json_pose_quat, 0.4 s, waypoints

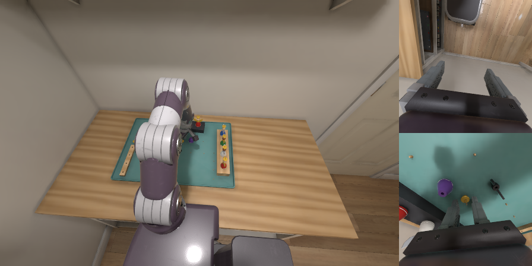R 86 -615 837, 18 -11 -98, 50 87 0, 31. L 404 88 1075, 0 0 -100, 0 100 0, 94. Base. Head -86 52. Camera -54 -77 1596, 4 -61 -79, -100 -7 0
{"right": {"position": [0.086, -0.615, 0.837], "rotation": [0.100, 0.258, 0.961, -0.028], "gripper": 0.031}, "left": {"position": [0.404, 0.088, 1.075], "rotation": [0.001, 0.000, -1.000, -0.001], "gripper": 0.094}, "base": [0.000, 0.000, 0.000], "head": [-1.499, 0.909]}

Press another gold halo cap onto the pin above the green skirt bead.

{"right": {"position": [0.086, -0.615, 0.824], "rotation": [0.100, 0.258, 0.961, -0.029]}, "head": [-1.497, 0.909]}
